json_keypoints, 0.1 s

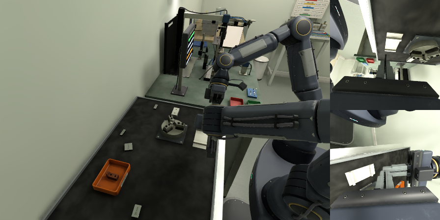R 384 80 1085, -19 68 -71, -20 68 71, 4. L 378 104 1068, 20 -68 -71, 96 28 0, 4. Base. Camera 260 633 1530, 41 -68 -60, -85 -53 3
{"right": {"points": [407.3, -1.3, 1169.6, 386.2, 72.3, 1076.5, 381.6, 88.3, 1093.2]}, "left": {"points": [354.7, 185.2, 1152.7, 389.5, 107.3, 1067.6, 366.9, 100.7, 1067.7]}, "base": [0.0, 0.0, 0.000]}

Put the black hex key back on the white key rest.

{"right": {"points": [407.6, -1.5, 1169.9, 388.8, 65.1, 1069.3, 380.1, 95.4, 1100.9]}, "left": {"points": [354.2, 185.2, 1152.7, 387.3, 106.7, 1067.5, 368.0, 101.2, 1067.5]}}
